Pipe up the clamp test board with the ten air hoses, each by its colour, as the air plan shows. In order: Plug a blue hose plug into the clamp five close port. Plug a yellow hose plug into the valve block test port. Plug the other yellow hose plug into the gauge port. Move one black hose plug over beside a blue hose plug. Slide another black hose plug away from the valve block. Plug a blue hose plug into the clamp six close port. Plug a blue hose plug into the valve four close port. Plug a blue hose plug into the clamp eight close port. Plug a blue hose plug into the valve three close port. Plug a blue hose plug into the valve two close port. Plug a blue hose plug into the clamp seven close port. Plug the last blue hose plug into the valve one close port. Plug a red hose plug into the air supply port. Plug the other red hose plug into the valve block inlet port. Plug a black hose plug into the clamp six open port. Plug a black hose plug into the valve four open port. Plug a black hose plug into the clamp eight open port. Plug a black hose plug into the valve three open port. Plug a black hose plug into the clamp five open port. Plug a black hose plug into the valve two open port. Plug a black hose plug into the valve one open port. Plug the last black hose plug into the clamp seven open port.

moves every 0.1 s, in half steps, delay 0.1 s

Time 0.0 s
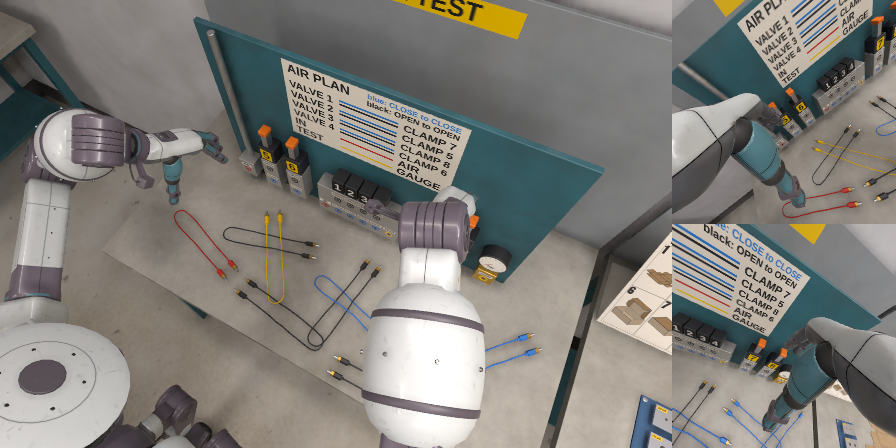C562 R545685340500600500562500579119t521487652i530630654m506630655e507654208 L418699385500600500438500421119t521514652i530370654m506370654e319713406

hold
E501490
E504464
E508430
E512402
E513392
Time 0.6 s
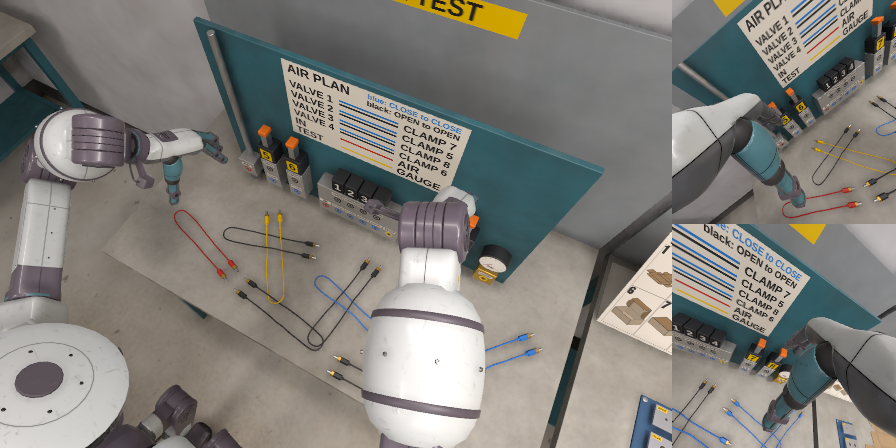C562 R545685340500600500562500579119t521487652i530630654m506630655e507654208 L418699385500600500438500421119t521514652i530370654m506370654e319713406

E512404
E508434
hold
hold
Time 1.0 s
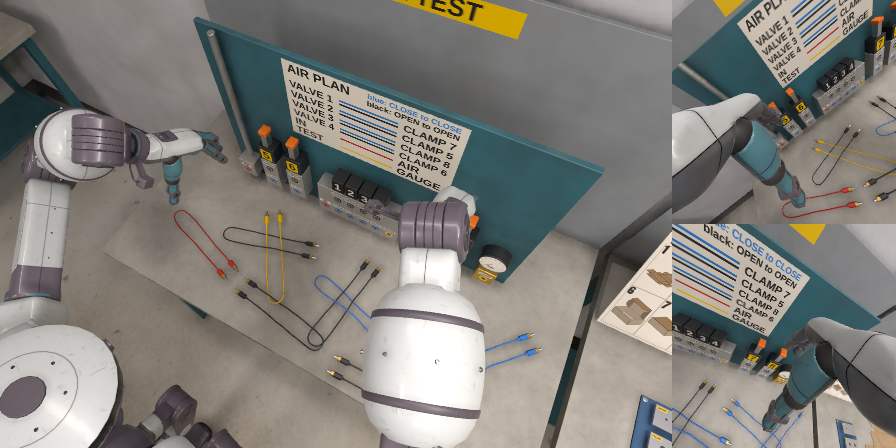C562 R545685340500600500562500579119t521487652i530630654m506630655e507654208 L418699385500600500438500421119t521514652i530370654m506370654e319713406

hold
hold
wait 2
E499502
E487517
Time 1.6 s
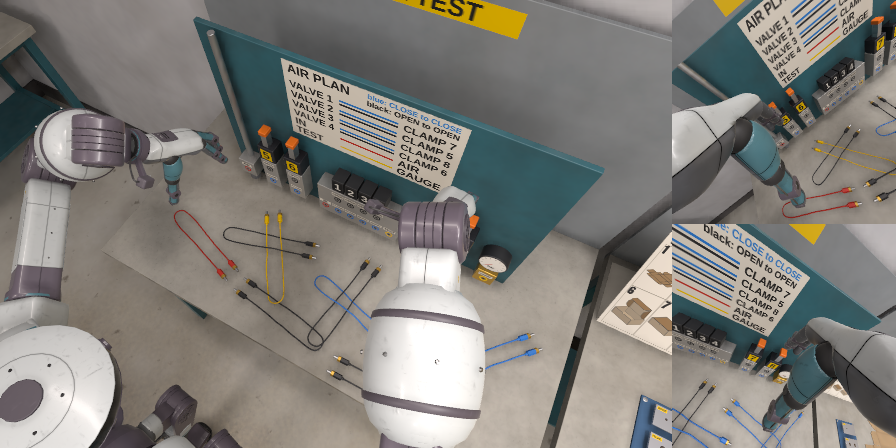C562 R545685340500600500562500579119t521487652i530630654m506630655e507654208 L418699385500600500438500421119t521514652i530370654m506370654e319713406

E463545
E434579
E413605
E407612
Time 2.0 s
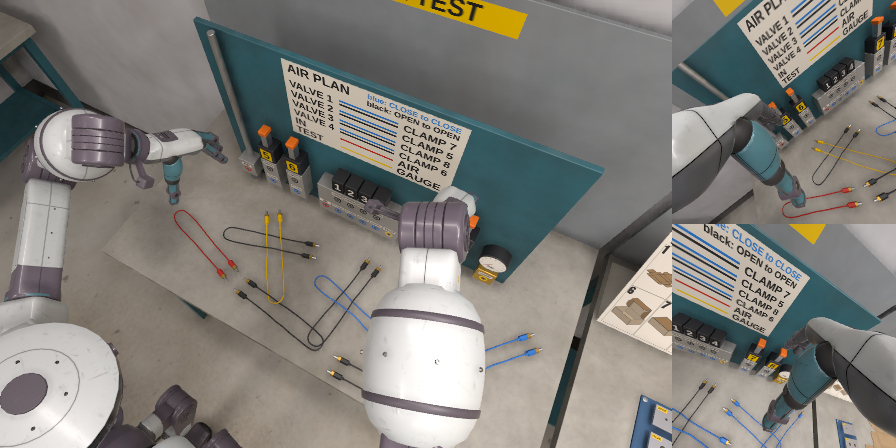C562 R545685340500600500562500579119t521487652i530630654m506630655e507654208 L418699385500600500438500421119t521514652i530370654m506370654e319713406

E419598
E445565
hold
hold
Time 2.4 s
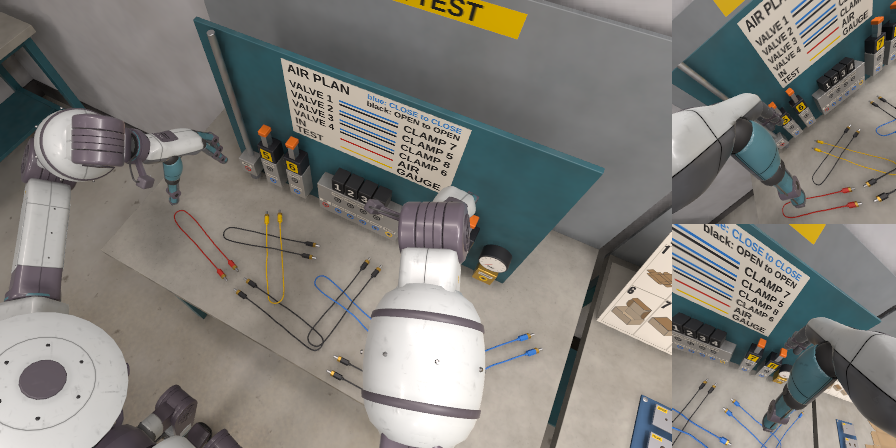C562 R545685340500600500562500579119t521487652i530630654m506630655e507654208 L418699385500600500438500421119t521514652i530370654m506370654e319713406

hold
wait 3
E501501
E514501
E541502
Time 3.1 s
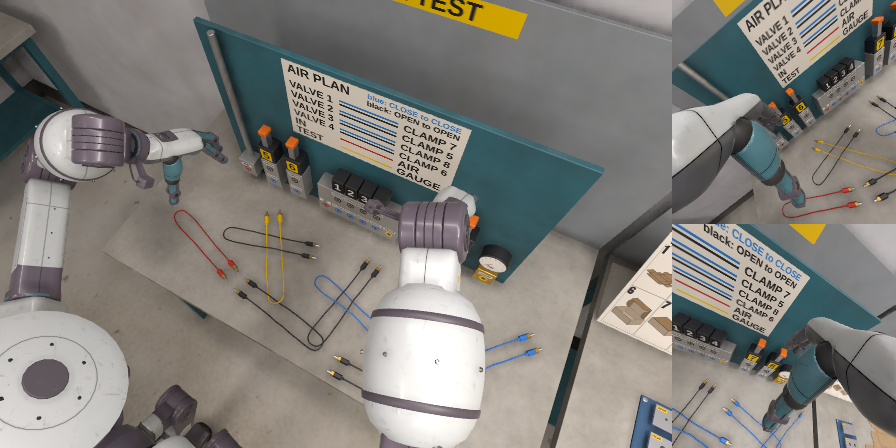C562 R545685340500600500562500579119t521487652i530630654m506630655e507654208 L418699385500600500438500421119t521514652i530370654m506370654e319713406

E575503
E609505
E634506
E648507
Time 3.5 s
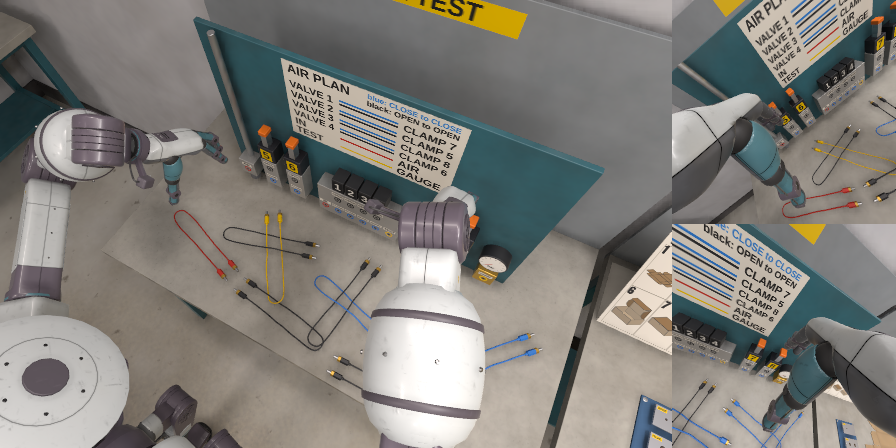C562 R545685340500600500562500579119t521487652i530630654m506630655e507654208 L418699385500600500438500421119t521514652i530370654m506370654e319713406

E649507
E636506
E610505
E574503
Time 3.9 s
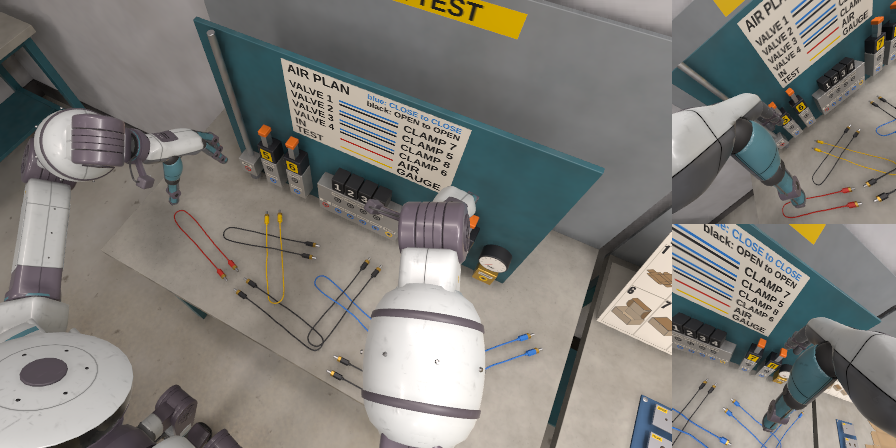C562 R545685340500600500562500579119t521487652i530630654m506630655e507654208 L418699385500600500438500421119t521514652i530370654m506370654e319713406

hold
hold
hold
hold
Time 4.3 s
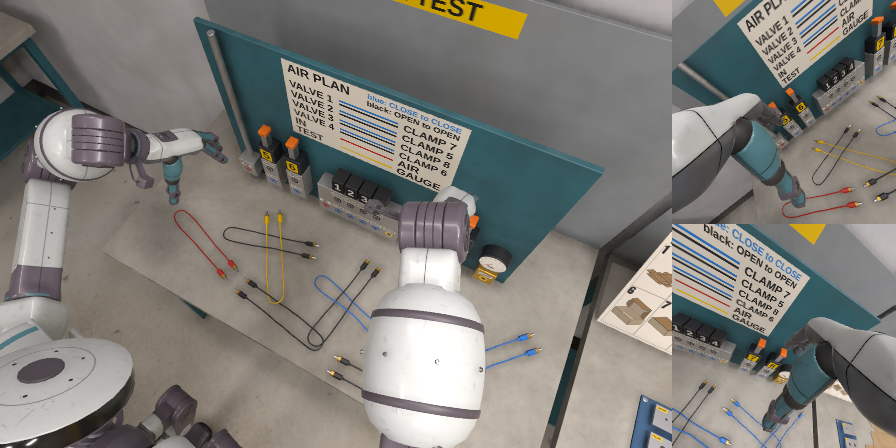C562 R545685340500600500562500579119t521487652i530630654m506630655e507654208 L418699385500600500438500421119t521514652i530370654m506370654e319713406

hold
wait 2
E510499
E534498
E568496
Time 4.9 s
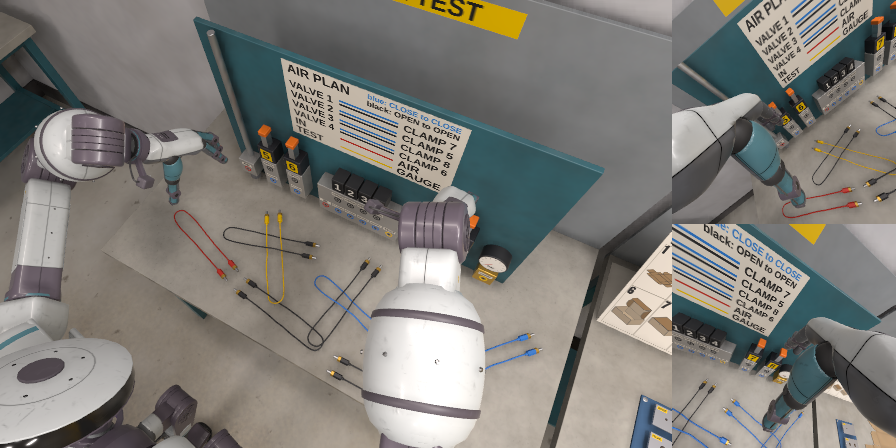C562 R545685340500600500562500579119t521487652i530630654m506630655e507654208 L418699385500600500438500421119t521514652i530370654m506370654e319713406

E601494
E623492
E629492
E617493
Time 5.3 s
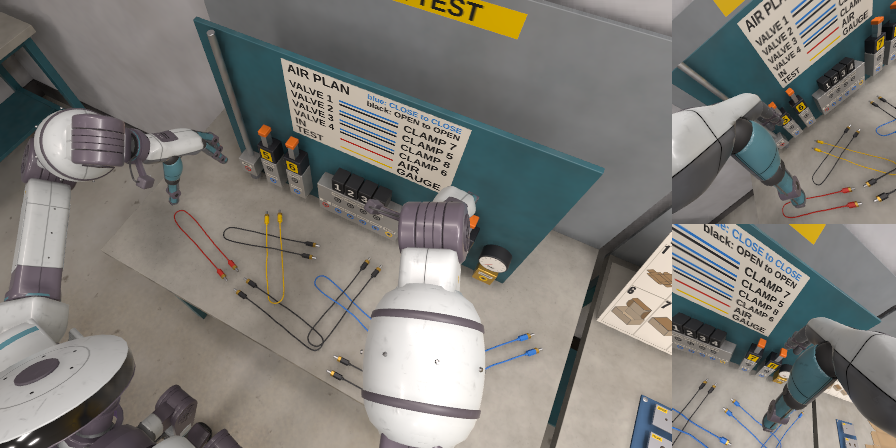C562 R545685340500600500562500579119t521487652i530630654m506630655e507654208 L418699385500600500438500421119t521514652i530370654m506370654e319713406

E588495
hold
hold
hold
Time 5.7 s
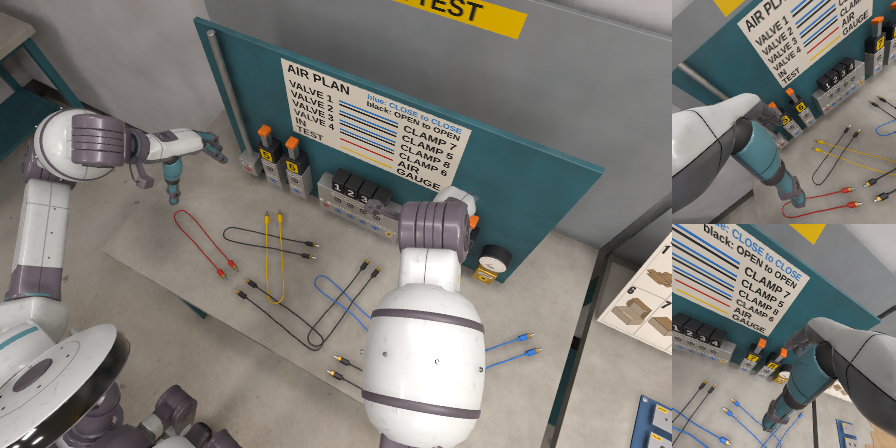C562 R545685340500600500562500579119t521487652i530630654m506630655e507654208 L418699385500600500438500421119t521514652i530370654m506370654e319713406

hold
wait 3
E496501
E480507
E452515
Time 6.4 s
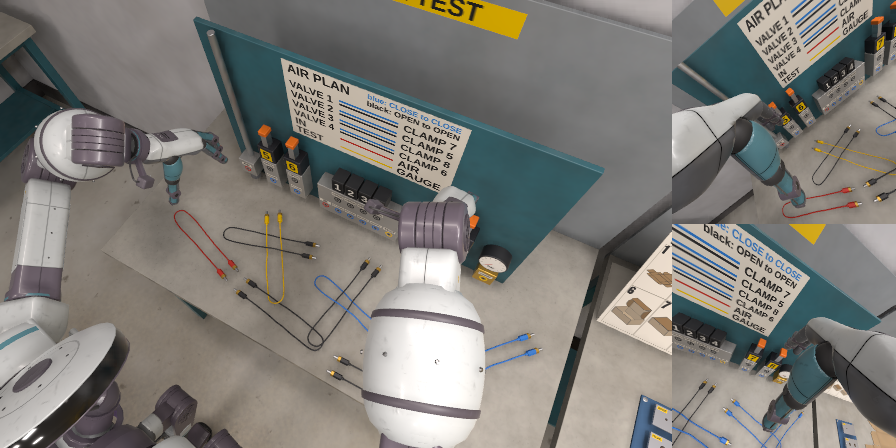C562 R545685340500600500562500579119t521487652i530630654m506630655e507654208 L418699385500600500438500421119t521514652i530370654m506370654e319713406

E419526
E387536
E361545
E344551
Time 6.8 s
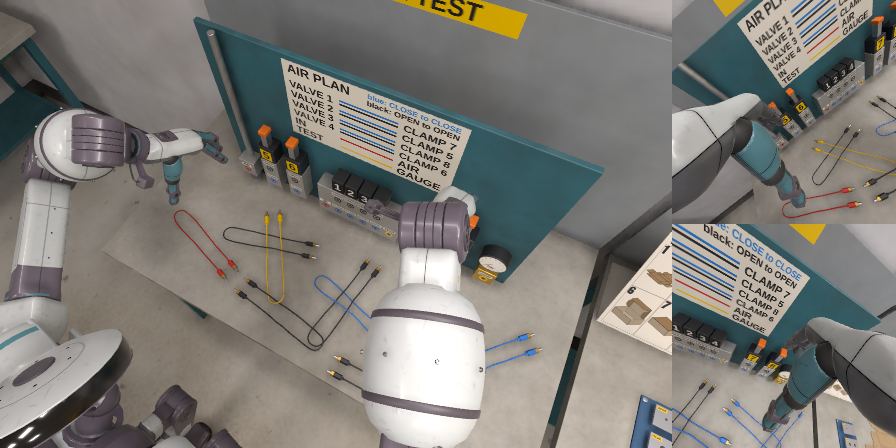C562 R545685340500600500562500579119t521487652i530630654m506630655e507654208 L418699385500600500438500421119t521514652i530370654m506370654e319713406

E338553
E342551
E356547
E379539
